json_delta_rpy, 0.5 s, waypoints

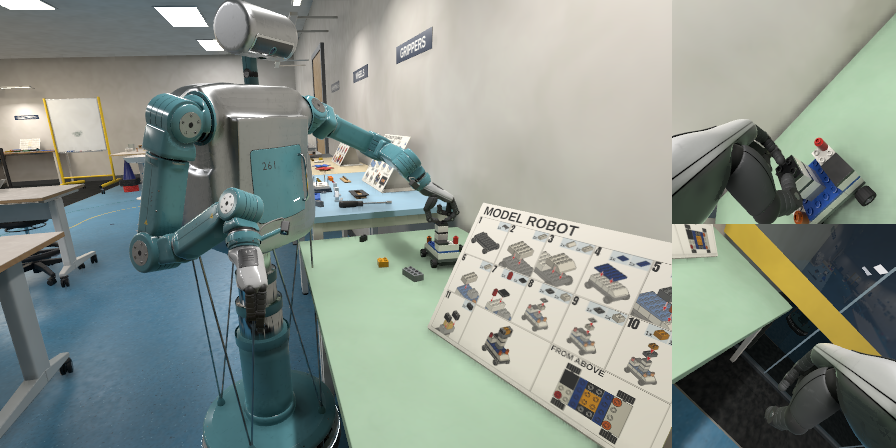R 344 -329 102, 0 0 -100, 71 -70 0, 15, tips 15 26 124, 15 68 125, 7 44 74. L 457 364 124, 1 1 -100, -79 -61 -2, 8, tips 18 -31 106, 18 -62 107, 6 -44 65. Base. Camera 825 -777 458, -54 80 -27, 84 55 -4

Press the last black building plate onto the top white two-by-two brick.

{"right": {"position": {"x": 0.5, "y": 0.4, "z": 0.1}, "rotation": {"roll": -0.2, "pitch": 0.0, "yaw": 0.0}, "thumb": {"thumb_x": -0.1, "thumb_y": -0.5, "thumb_z": 0.0}, "index": {"index_x": -0.3, "index_y": -0.1, "index_z": 0.2}, "middle": {"middle_x": 0.0, "middle_y": 0.1, "middle_z": 0.2}}, "left": {"position": {"x": 0.0, "y": 0.0, "z": -10.0}, "rotation": {"roll": 0.0, "pitch": 0.4, "yaw": 0.0}, "grip": 0.00, "thumb": {"thumb_x": 0.0, "thumb_y": -5.9, "thumb_z": -1.9}, "index": {"index_x": 2.0, "index_y": 9.1, "index_z": -4.0}, "middle": {"middle_x": 0.0, "middle_y": -1.0, "middle_z": -2.0}}, "base": {"forward": 0.1, "left": -0.7, "turn_left": 0.0}}
